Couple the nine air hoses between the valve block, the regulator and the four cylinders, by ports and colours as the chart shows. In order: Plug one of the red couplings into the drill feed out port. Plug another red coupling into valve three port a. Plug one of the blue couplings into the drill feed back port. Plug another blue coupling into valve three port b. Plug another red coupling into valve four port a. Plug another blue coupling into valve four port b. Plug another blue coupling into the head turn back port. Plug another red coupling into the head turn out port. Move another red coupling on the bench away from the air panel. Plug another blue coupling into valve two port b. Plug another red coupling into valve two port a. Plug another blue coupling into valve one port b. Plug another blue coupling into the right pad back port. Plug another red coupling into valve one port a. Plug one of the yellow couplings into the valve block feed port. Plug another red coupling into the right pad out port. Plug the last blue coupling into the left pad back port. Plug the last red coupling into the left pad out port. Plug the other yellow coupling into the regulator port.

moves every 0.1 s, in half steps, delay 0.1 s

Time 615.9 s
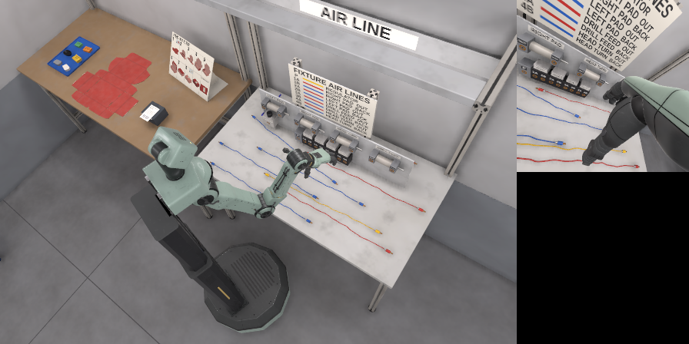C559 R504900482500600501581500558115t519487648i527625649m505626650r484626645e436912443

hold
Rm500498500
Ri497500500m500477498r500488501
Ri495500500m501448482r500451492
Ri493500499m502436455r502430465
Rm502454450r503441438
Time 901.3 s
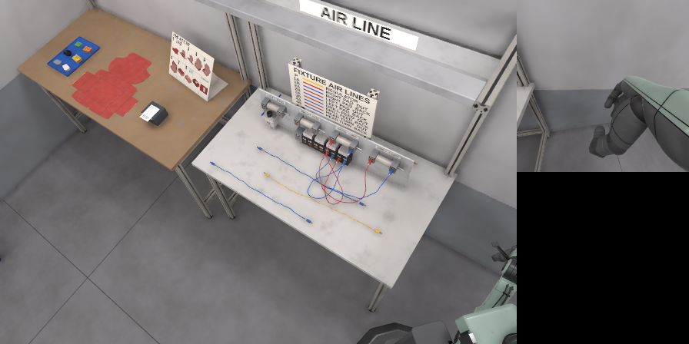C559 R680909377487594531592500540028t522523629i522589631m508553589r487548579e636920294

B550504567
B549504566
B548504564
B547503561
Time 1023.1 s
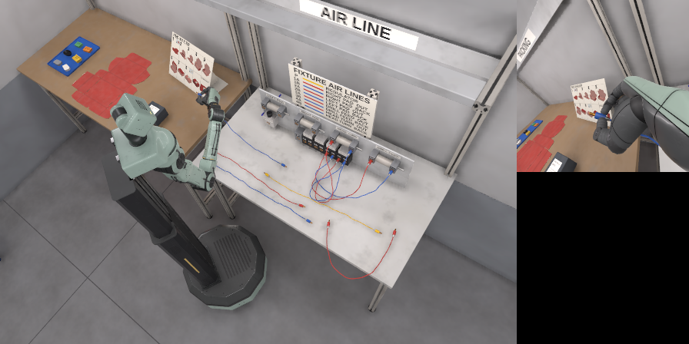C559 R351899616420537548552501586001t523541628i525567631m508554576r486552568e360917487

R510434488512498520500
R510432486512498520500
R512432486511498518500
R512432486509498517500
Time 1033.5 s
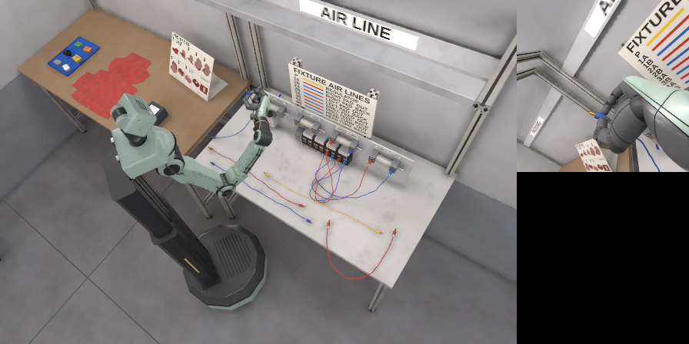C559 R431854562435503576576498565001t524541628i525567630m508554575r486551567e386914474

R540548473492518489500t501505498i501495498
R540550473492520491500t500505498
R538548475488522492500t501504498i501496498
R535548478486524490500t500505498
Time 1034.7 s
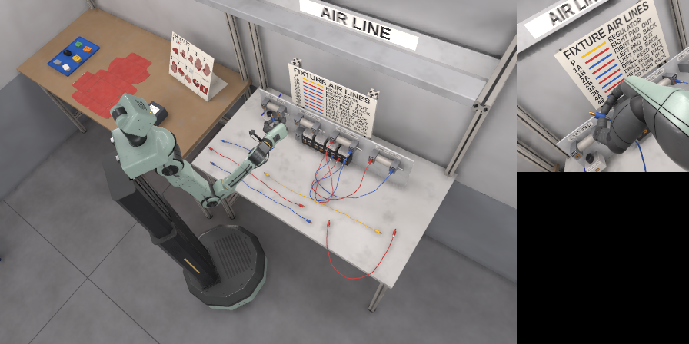C559 R456890547487538592598493517000t523541628i525567630m508554575r486551567e366920465

R528552483484528491500t501512495i502489494
R528554483485528493500
R528556485483526493500
R530556487483526495500
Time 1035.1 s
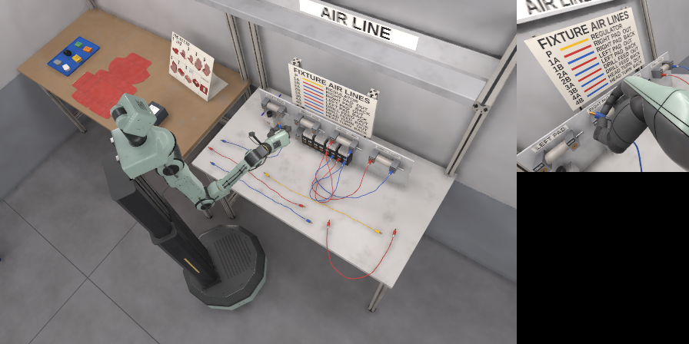C559 R464902543508550586599487498000t523542628i525567631m508554575r486551567e359921463

R530556487483526495500
R528556487481526495500
R528556487479526497500
R529558489481526497500
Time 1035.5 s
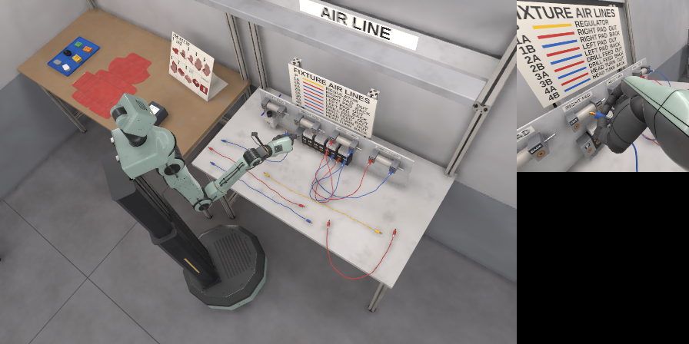C559 R471915539525561575597483481000t523542628i525567631m508554575r486551567e357921463

R529558491481524497500
R529560491481524497500
R529560491481526497500
R529560491481526497500
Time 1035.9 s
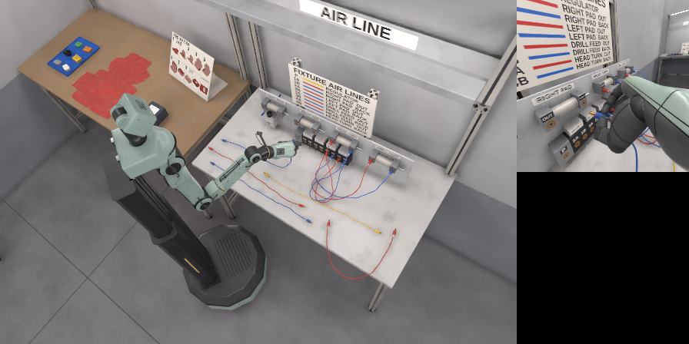C559 R478929536539570560591477466000t523542628i525567631m508554575r486551567e358921464

R531558493481526497500
R533558492481524497500
R533560492483522497500
R535560492487518494500
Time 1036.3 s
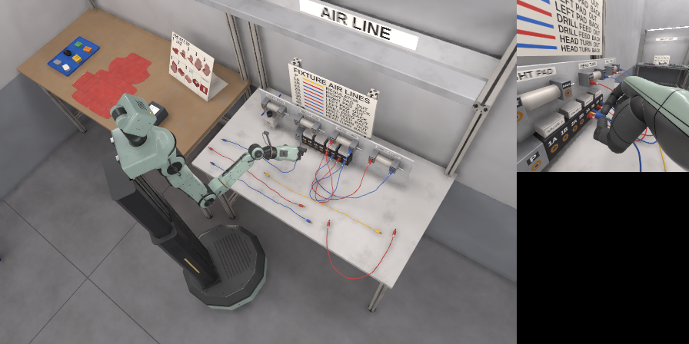C559 R486942533550575542584470454000t523542628i525567631m508554575r486551567e362920468

R535562492489516494500
R537562494491516495500
R538560496491516495500
R538560499489516494500
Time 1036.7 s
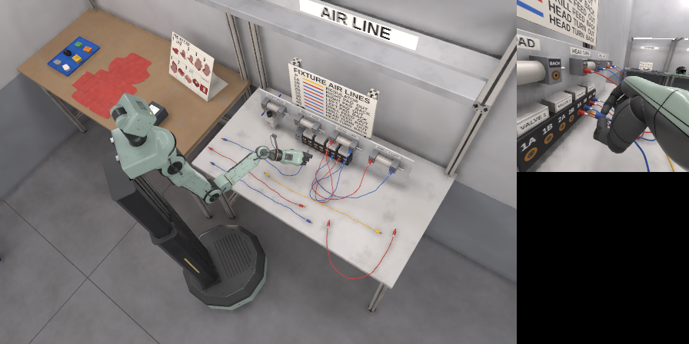C559 R495956531558576530576463447000t523542628i525567631m508554575r486551567e369919474

R536552506489516494500
R533542513489516496500
R532534519489514496500
R529522529493508497500
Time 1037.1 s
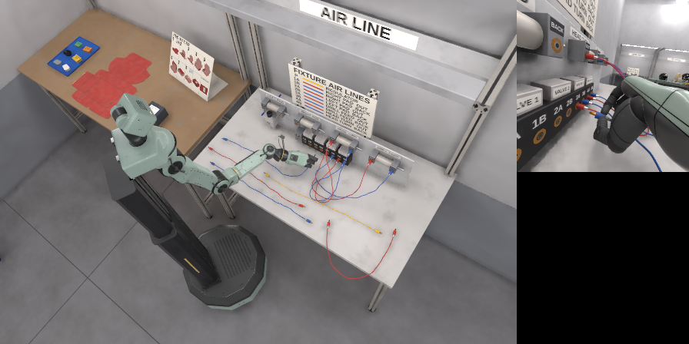C559 R503966533564575516568455442000t523542628i525567631m508554575r486551567e381914485

R526512534498504498500
R521504529498502500500
R514500520t501510495i502489495
R506498509t501509496i502490496
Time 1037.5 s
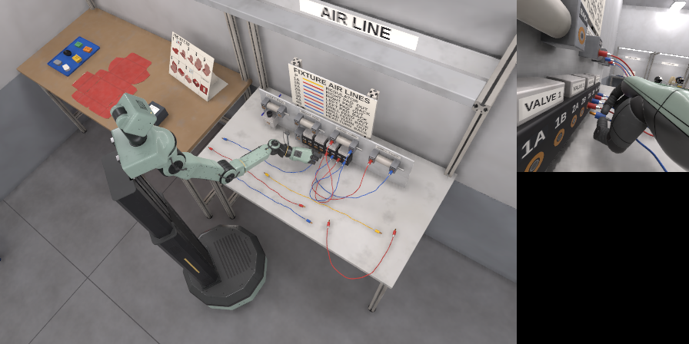C559 R508968539565575514566453442000t523542628i525567631m508554575r486551567e389908493

Rt500506497i500494497
Rt500505497i500495497
hold
hold
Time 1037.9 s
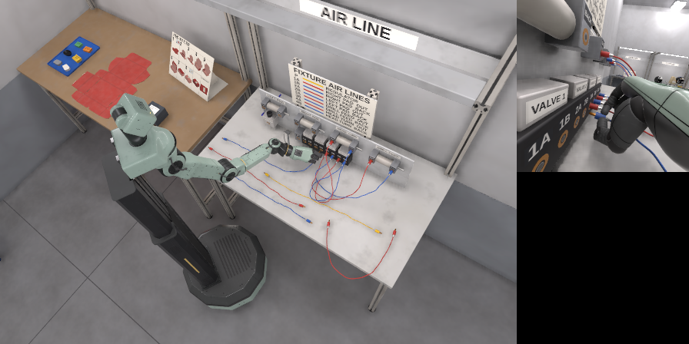C559 R508968539565575514566453442000t523541628i525567631m508554575r486551567e389908493

hold
Rt501506497
R502500502t501507497i501494497
R505502505498498502500
R507500507496496503500
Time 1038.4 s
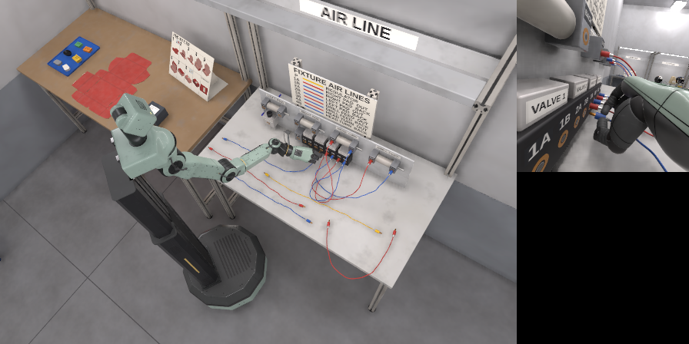C559 R508968540565575514567453442000t523541628i525567631m508554575r486551567e390908494

R507500505496496503500
R505500503
R503500504
R503500504
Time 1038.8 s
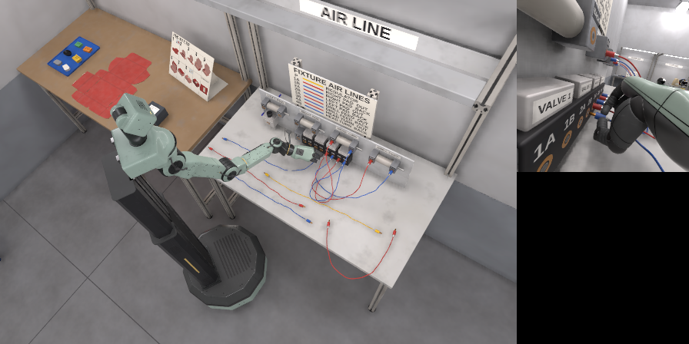C559 R510968541563576514569453444000t523541628i525567631m508554575r486551567e391907494

hold
R502498502
R502498502
R503498504
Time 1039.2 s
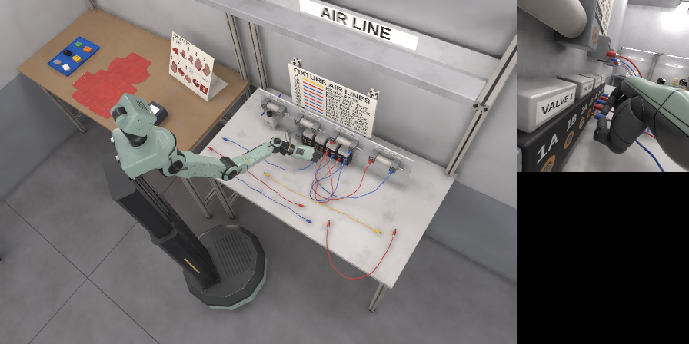C559 R510968541563576514569453444000t523541628i525567631m508554575r486551567e392906495

hold
R500500502
R500502502
R503500504
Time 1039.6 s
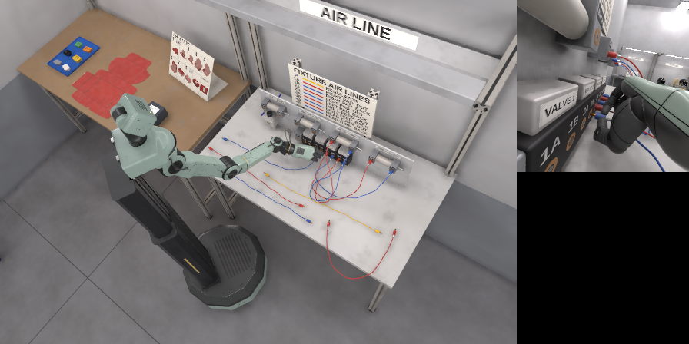C559 R510968542563576514569453444000t523541628i525567631m508554575r486551567e392906496

hold
hold
R503500504t501509496i501492496
Rt501510495i502491495
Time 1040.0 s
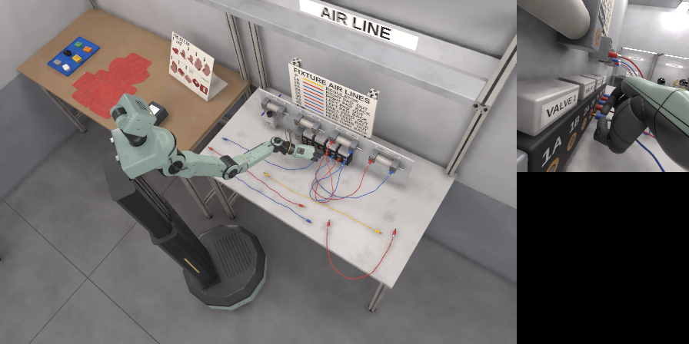C559 R510968542563576514569453444000t523541628i525567631m508554575r486551567e393905496

R500500500t501512494i502489494
Rt502513494
hold
hold
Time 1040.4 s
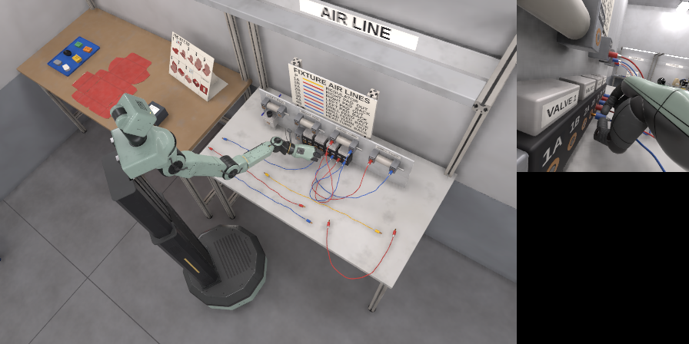C559 R511968542563576514569453444000t523541628i525567631m508554575r486551567e393905496

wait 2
Rt501512494
Rt501510495i502490495
R500500502t501511495i502490494
hold
R503500504i502489494
Rt502513494i503487493
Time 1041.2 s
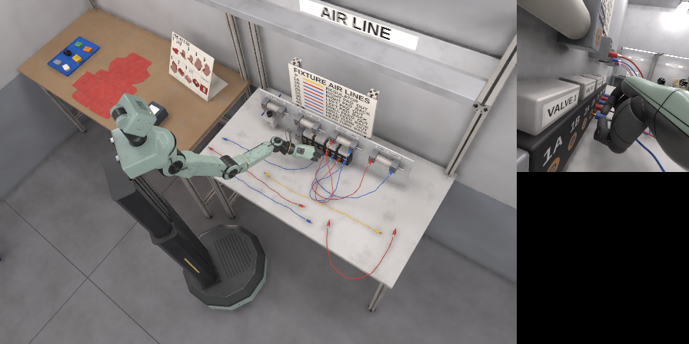C559 R510968542563576514569453444000t522541628i525567631m508554575r486551567e393905496

R503500504i503488493
R503500506t502515492i502485491
R503500508t502518490i499483488
R503500508t504520489i501480487
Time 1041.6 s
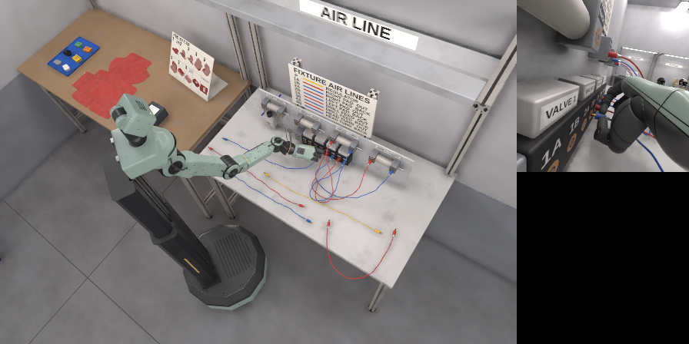C559 R511968542563576514569453444000t521542628i527567631m508554575r486551567e393905497

R505500507t505522487i503479485
R506500509t506523486i504477484
R508500509
R508500511
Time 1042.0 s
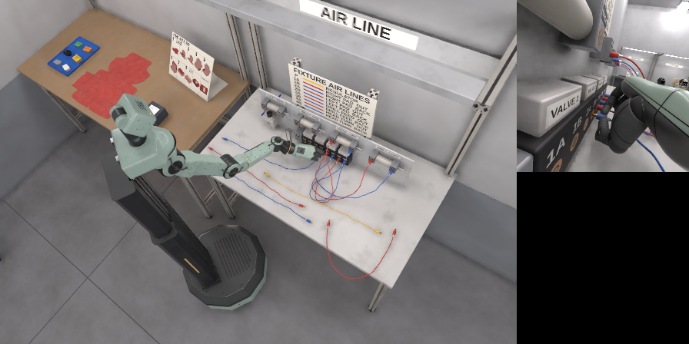C559 R511968543563576514569453444000t521542628i525567631m508554575r486551567e394904497

R508498513i505478485
R510498512
R510498512
R511498514
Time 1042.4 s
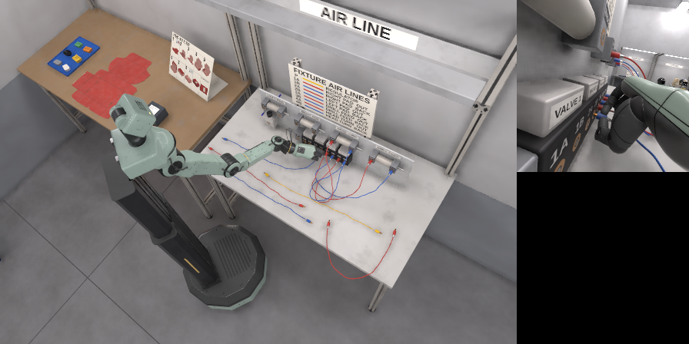C559 R511968543563576513569453444000t521542628i525567631m508554575r486551567e395903498

R513498516
R515498518t504523487i505478484
R516498520
R516498520
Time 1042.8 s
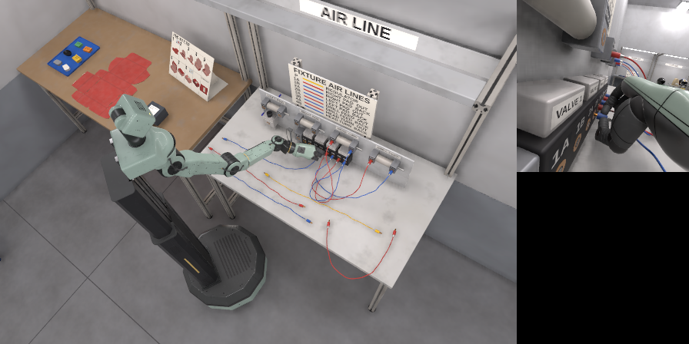C559 R512968544563576513568453444000t520542628i525567631m508554575r486551567e396902499

R518498521
R518498521
R518498521
R518498523
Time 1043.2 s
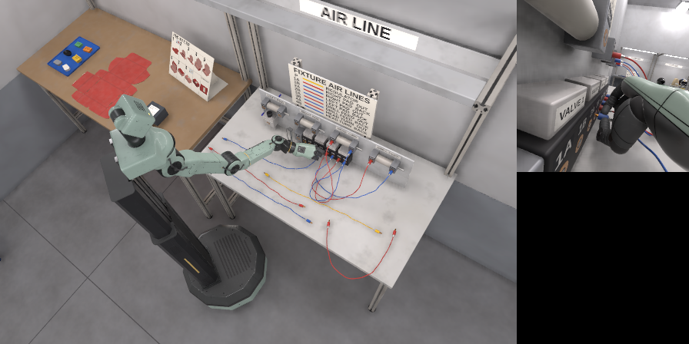C559 R512968544563576513568453444000t518542627i525567631m508554575r486551567e397901500

R521498525
R521498525
R505506505
hold
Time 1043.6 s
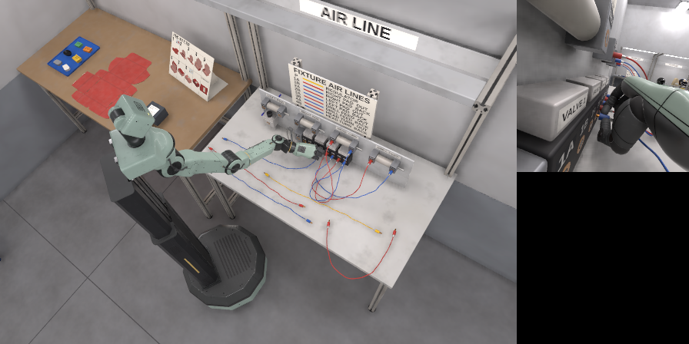C559 R512968544563576514568453444000t517543627i525567631m508554575r486551567e396902499

R507508505498502502500
R505506507
hold
hold
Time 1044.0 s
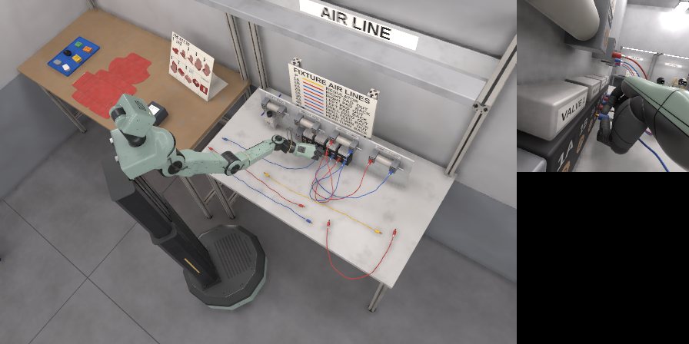C559 R512968544563576513568453443000t518542627i525567631m508554575r486551567e396902500

R505504507
R505502507
R503500508
hold
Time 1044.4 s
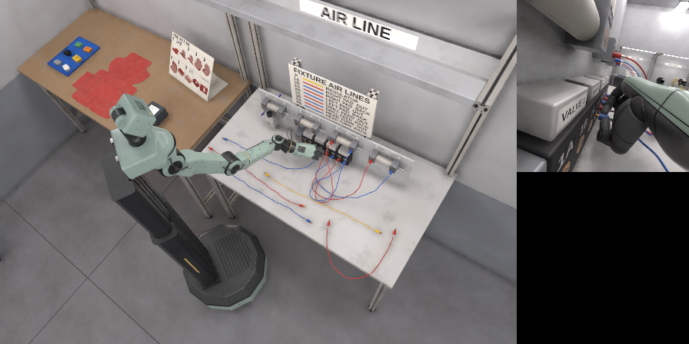C559 R512968544563577513568454443000t518542627i525567631m508554575r486551567e396902500

R503500508
hold
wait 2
R506500509
R506500511
